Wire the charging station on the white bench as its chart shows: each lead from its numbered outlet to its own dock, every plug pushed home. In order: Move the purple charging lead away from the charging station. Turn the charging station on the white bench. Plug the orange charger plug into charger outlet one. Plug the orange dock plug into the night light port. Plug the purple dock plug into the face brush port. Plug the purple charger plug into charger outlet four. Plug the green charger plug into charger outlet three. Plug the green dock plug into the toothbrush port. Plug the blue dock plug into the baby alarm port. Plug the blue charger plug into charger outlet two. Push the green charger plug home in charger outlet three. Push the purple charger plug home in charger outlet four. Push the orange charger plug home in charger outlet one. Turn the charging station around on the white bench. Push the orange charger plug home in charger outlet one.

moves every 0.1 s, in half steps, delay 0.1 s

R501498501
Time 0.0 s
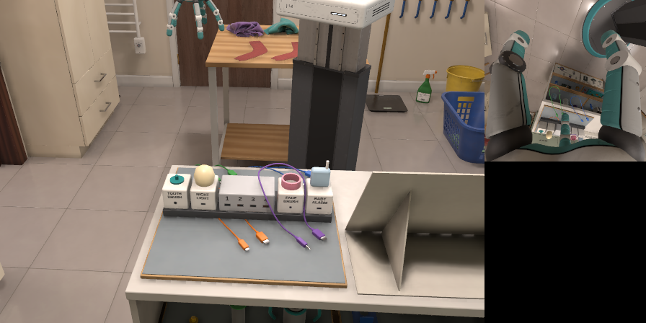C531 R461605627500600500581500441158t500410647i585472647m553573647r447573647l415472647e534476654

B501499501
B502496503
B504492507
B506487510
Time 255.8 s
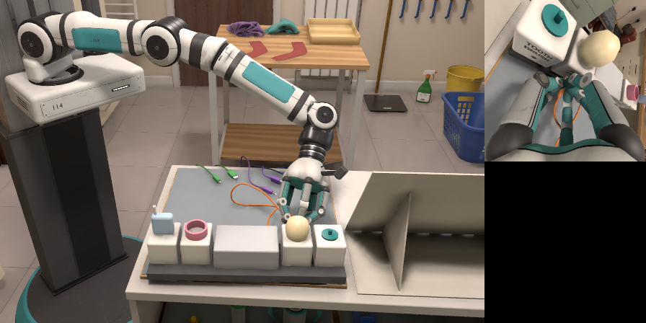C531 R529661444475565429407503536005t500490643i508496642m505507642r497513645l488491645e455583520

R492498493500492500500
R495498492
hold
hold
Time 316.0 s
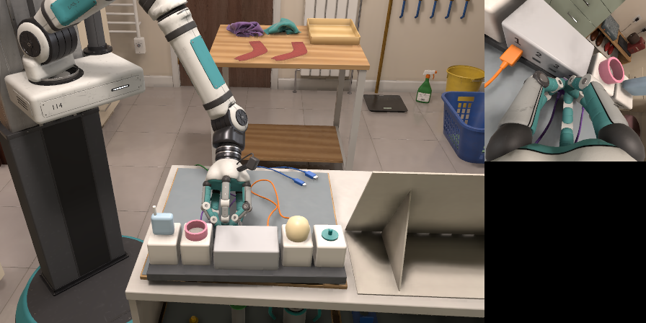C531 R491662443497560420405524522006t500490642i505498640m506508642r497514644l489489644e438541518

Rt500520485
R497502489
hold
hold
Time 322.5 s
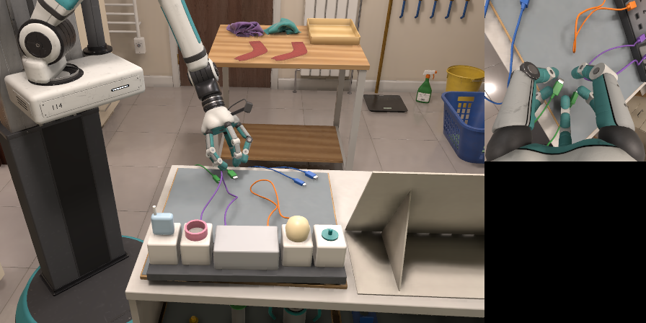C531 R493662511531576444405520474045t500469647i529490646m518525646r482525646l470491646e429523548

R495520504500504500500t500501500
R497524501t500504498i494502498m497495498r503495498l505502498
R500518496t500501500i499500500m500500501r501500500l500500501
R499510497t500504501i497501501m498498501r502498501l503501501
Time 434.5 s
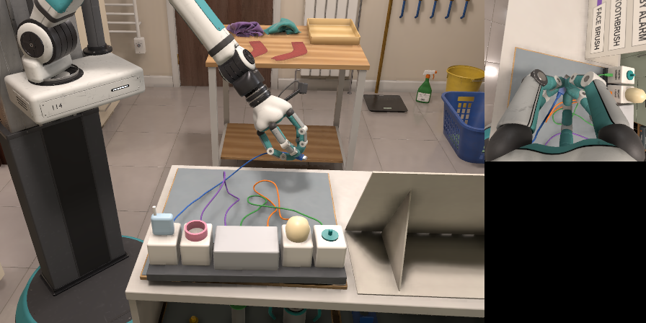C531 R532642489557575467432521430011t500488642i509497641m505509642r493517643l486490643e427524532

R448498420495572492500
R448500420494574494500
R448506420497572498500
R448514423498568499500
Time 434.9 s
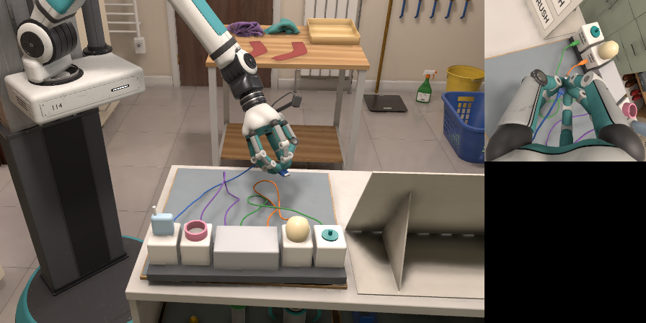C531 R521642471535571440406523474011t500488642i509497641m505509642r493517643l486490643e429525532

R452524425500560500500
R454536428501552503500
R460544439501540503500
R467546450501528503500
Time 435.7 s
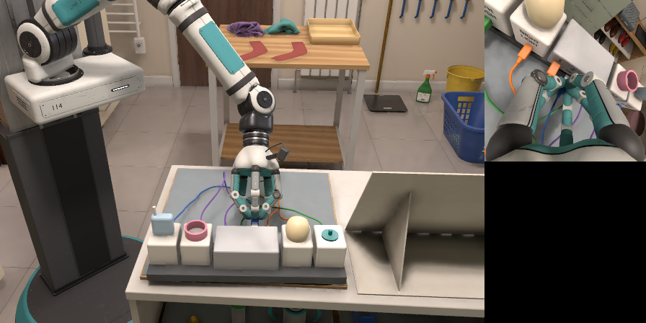C531 R507658447497572431406521526011t500488642i509497641m505509642r493517643l486490643e439541521

R495516492
R498510496
R498504499t500503499i495502498m498495497r502490496l507508496
hold
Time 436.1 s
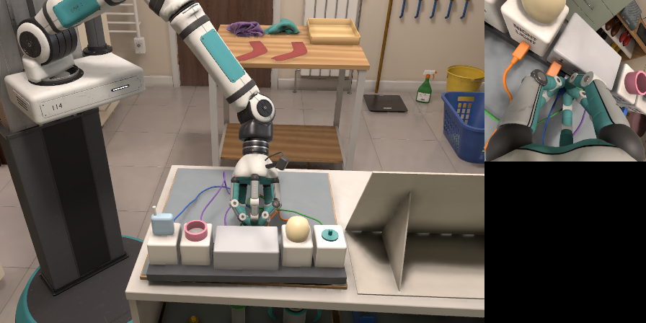C531 R506661446497573431406521526011t500488642i509497641m505509642r493517643l486490643e441544519

hold
Rt500503499i495502497m497494497r502489496l508508495
Rl508509495
Rt500504498
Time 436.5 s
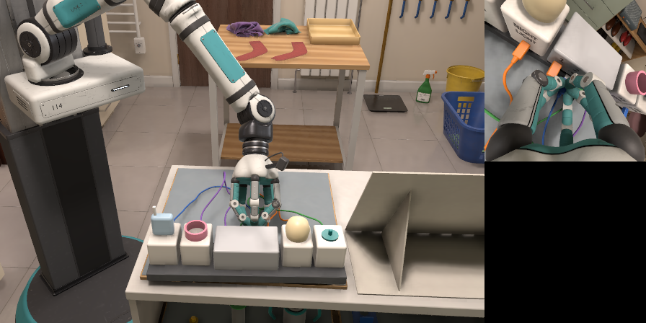C531 R506661446498573431406521526010t500488643i509497642m505509642r494517644l486490643e441544519

Rt500504498i494502497r502489495l508509495
Rm497494496
R497498498
R495498497
R494500494t500504498m497493496r502488495
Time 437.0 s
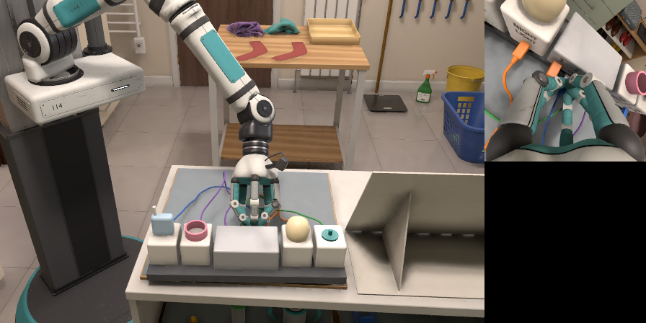C531 R506661446498573431406521526010t500489643i509497642m505509642r494517644l486490644e441544519

R494498494
R495498492
R497498493l509509495
R497498493i494502496
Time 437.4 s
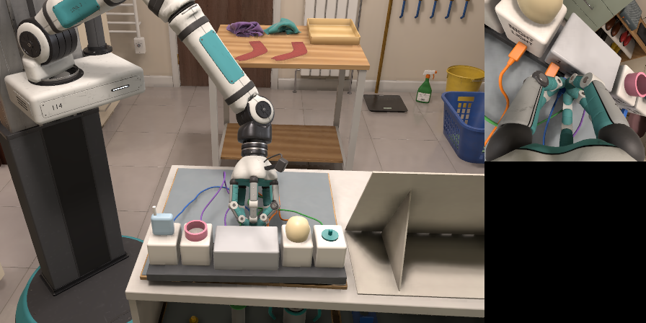C531 R506661445498573431406521526009t500489643i509497642m505508642r494517644l486490644e441544518

R497498493m497493496
hold
R497498493m497493496
hold
hold
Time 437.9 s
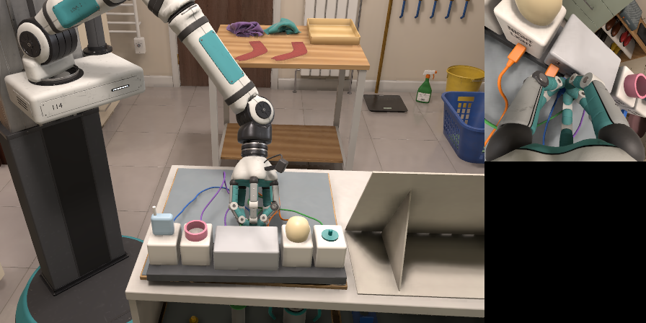C531 R506661444498573431406521526009t500489643i508497642m504509642r494517644l486490644e440545518

hold
hold
hold
hold
hold
hold
Rr503488494
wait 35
R497498493
R498498492
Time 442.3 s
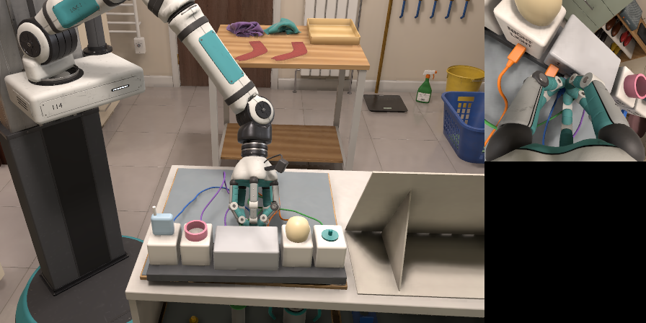C531 R506661444498573432406521526009t500489643i508497642m504509642r494517644l486490644e440545518

R496498491
R496500491t500504498
R497500489
hold
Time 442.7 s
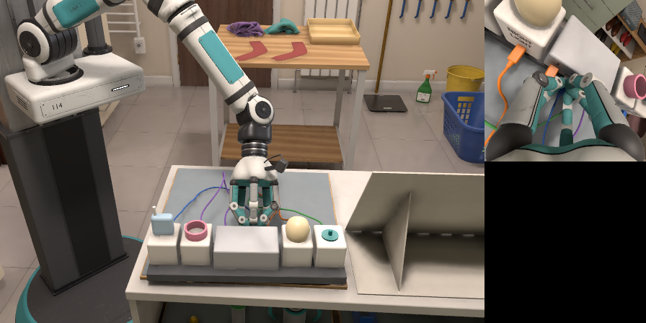C531 R506661444498573432406521526009t500489643i508497642m504509642r494517644l486490644e440545518

hold
Rm497493496
Rt500504498
hold
R497500498
R497498501i493502497
R498498503
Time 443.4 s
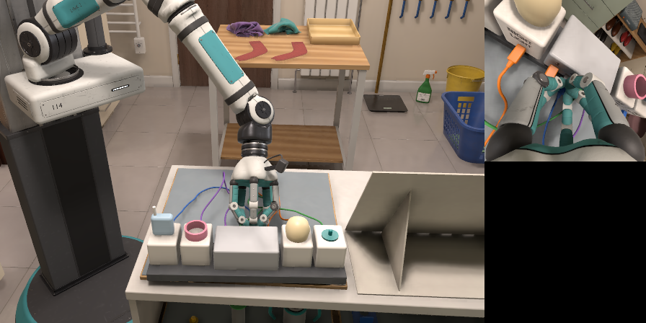C531 R506661444498573432406521526009t500489643i508497642m504509642r494517644l486490644e440545518

R497498505i493502496
R496496502t500505498
Rl509510494
hold
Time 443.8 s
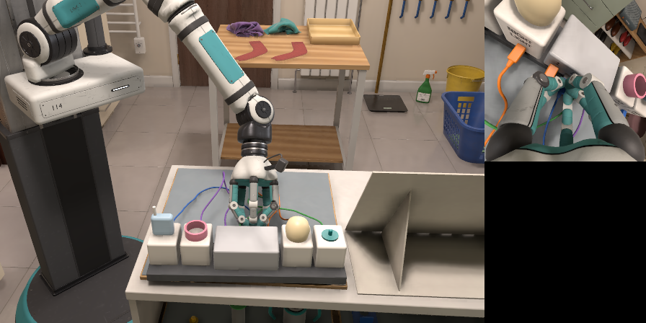C531 R506661444498573431406521526009t500489644i508497642m504509643r494516644l487490644e440544518

Rt500505497i493502496m496492496r503487494l510510494
hold
hold
Rt500505497m496492495
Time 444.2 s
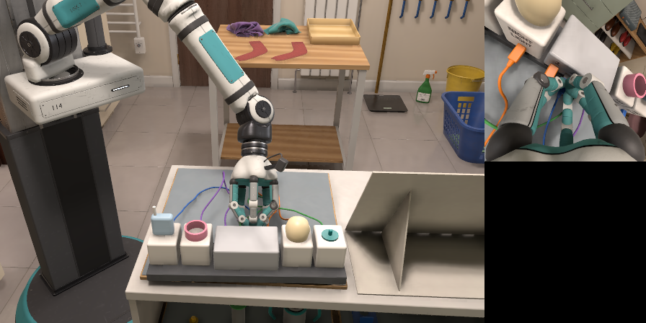C531 R506661444498573431406521526009t500489644i508497643m504508643r494516645l487490644e440544518

Ri492502495
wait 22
R497496501
hold
R497494501
R498494499
R498496496
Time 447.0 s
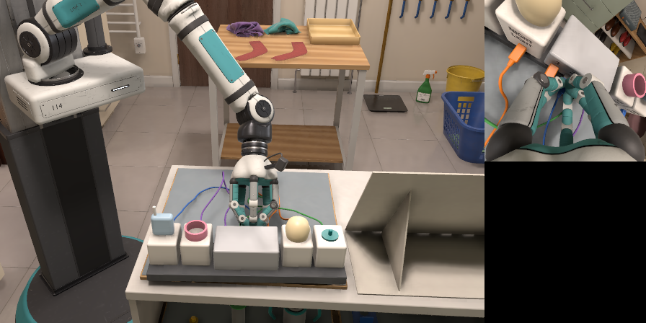C531 R506661445498573431406521526009t500489644i508497643m504508643r494516645l487490645e440544518

hold
R498500496
hold
hold
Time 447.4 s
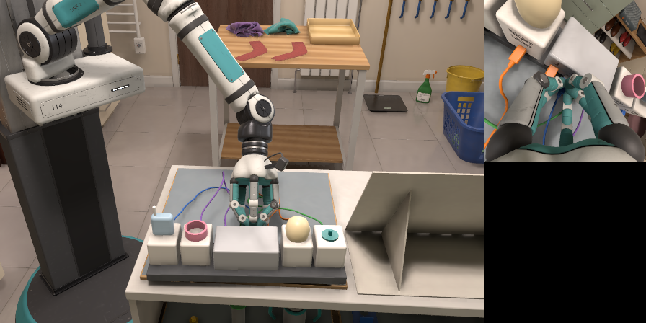C531 R506660444498573431406521526009t500489644i508497643m504508643r494516645l487490645e440544518

hold
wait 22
R496498495
hold
R497498493
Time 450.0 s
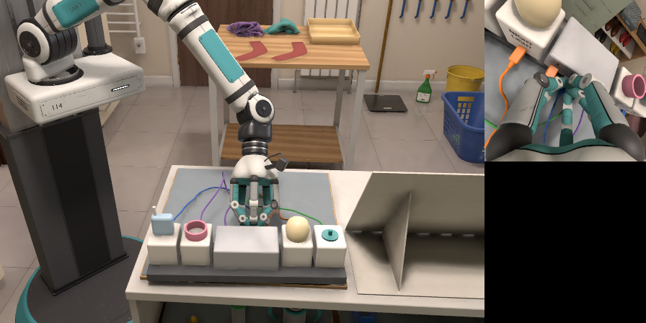C531 R506660444498573431406521526009t500489644i508498643m504508643r494516645l487490645e440544518

hold
R495500492
hold
R495500492
hold
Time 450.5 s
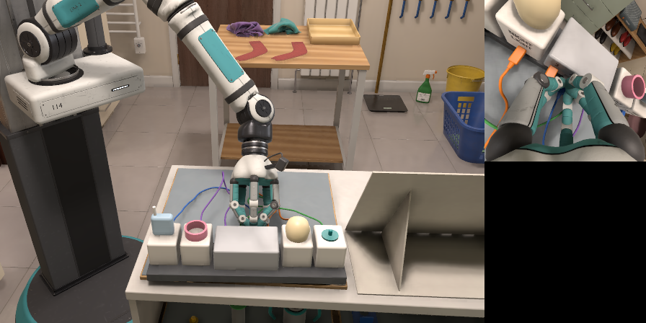C531 R506660444498573432406521526009t500489644i508498643m504508643r494516645l487490645e440544518

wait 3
R497500498
R496500502
R496500507496500500500
R495500509491500499500
R497500510488500500500
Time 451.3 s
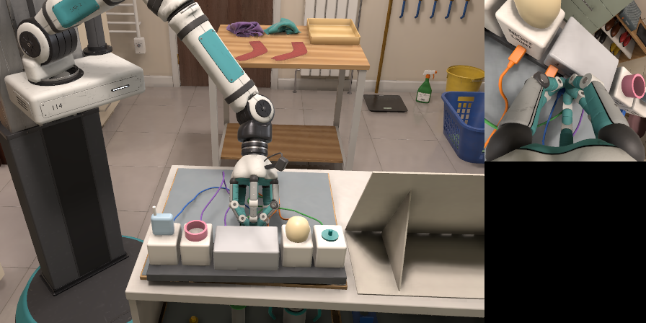C531 R506660444498572431406522526009t500489644i508497643m504508643r494516645l487489645e440544518

R497500510488500500500
R498500508490500501500
R498500503493500500500
R497500501496500500500
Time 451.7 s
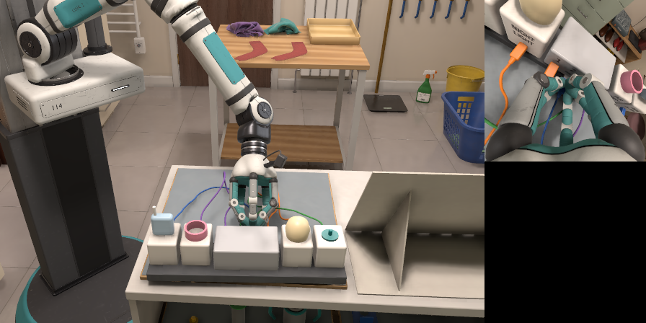C531 R506661446497566425406523524009t500489644i508497643m504508643r494516645l487490644e442545520

hold
R497498501
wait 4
R498498499
R498498496
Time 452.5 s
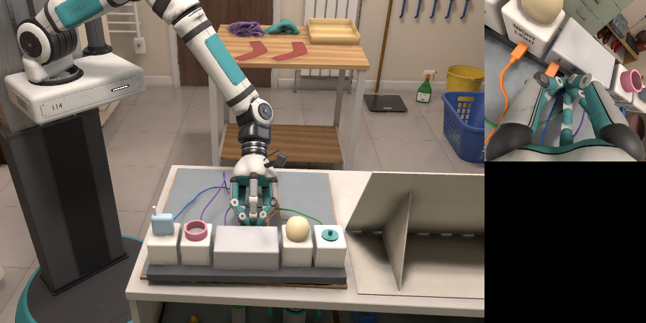C531 R506661446498565424406524523008t500489644i508497643m504508643r495517645l487490644e442546521

R497498493
R498496492
R497496493
R498498496
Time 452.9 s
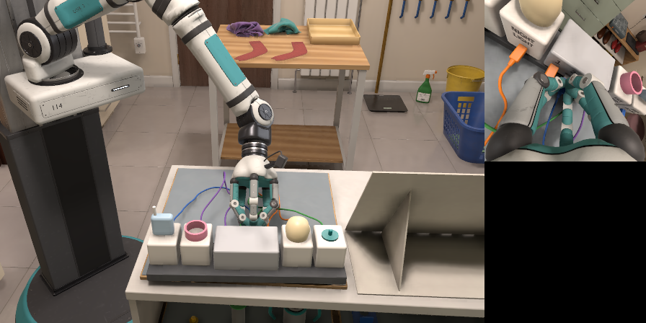C531 R506661445497565424406524524008t500489644i508497643m504508643r494517645l487490644e442546520

R498498496
R498498496
hold
hold
R498498496
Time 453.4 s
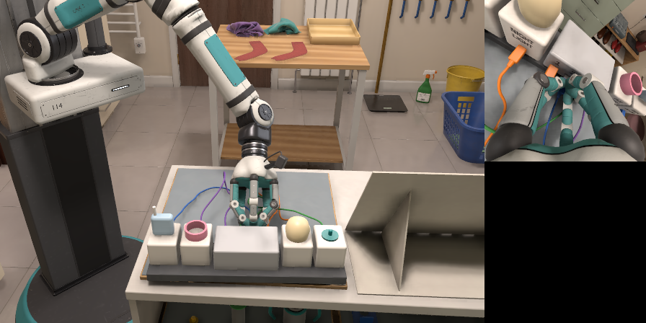C531 R506661445497565424406524524008t500489644i508497643m504508643r494517645l487490644e442546520

hold
hold
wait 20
R499498495
hold
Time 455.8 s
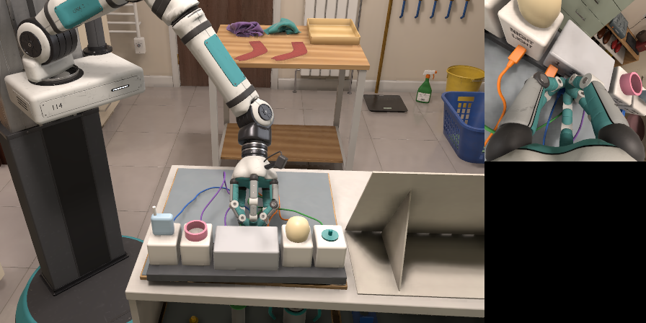C531 R506661444497565424406524524009t500489644i508497643m504508643r494516645l487489644e442546520

R497498493
R498498492
R498498492
hold
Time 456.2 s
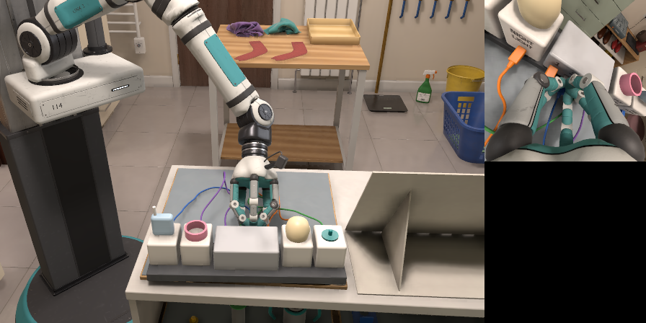C531 R506661444497565424406524524009t500489644i508498643m504508643r494516645l487490644e442546520

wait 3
R498498496
R499498502
R498498503
R498498503
R496496502
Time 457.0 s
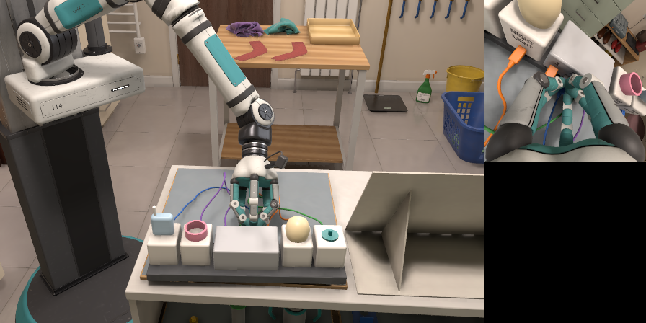C531 R506661444497565424406524524008t500489644i508497643m504508643r494517645l487490644e442546520

R496494502
R496494500
R497496498
R496498495
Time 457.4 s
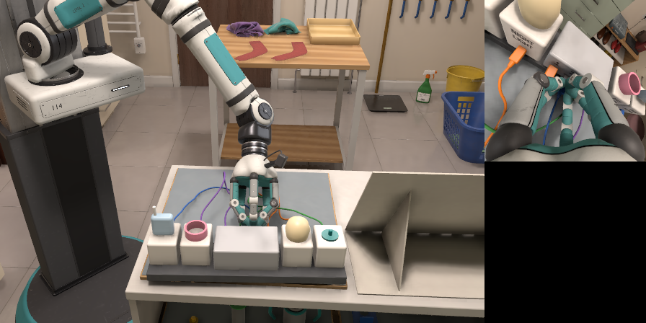C531 R506660445498565424406524523008t500489644i508497643m504508643r494517645l487490644e442546520

R496498495
R498498496
R498498496
R498500496
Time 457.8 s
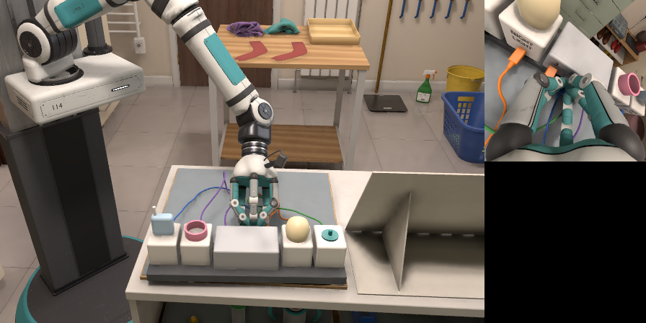C531 R506660444498565424406524524008t500489644i508497643m504508643r494517645l487490644e442546520

hold
hold
hold
hold
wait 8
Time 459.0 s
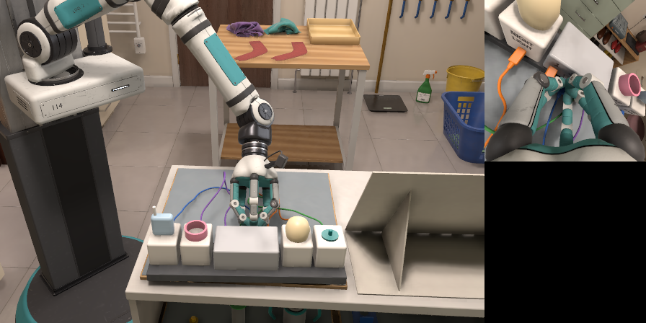C531 R506660444498565424406524524008t500489644i508497643m504508643r494517645l487490644e442546520

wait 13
R496498495497500501500
R496500495496500500500
R497500493496500500500
R497500493495500501500
